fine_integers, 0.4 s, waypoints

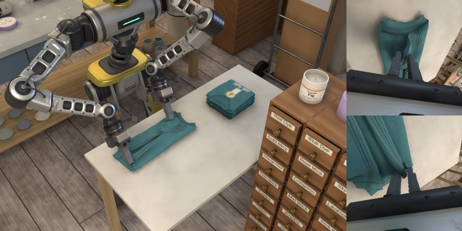R 400 -247 32, 52 2 -85, 85 3 52, 16. L 326 4 49, 56 -9 -83, 81 -14 56, 16. Base. Camera 1237 -656 1139, -58 43 -70, 62 79 -2
39955,-24698,3249,18788,19531,5513,1551,32614,434,4866,20135,17025,5262,1586,0,0,0

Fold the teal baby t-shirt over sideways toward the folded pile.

37971,-24886,5582,19138,19695,5110,2051,30469,591,7003,20483,17080,4955,1986,0,-1,-3
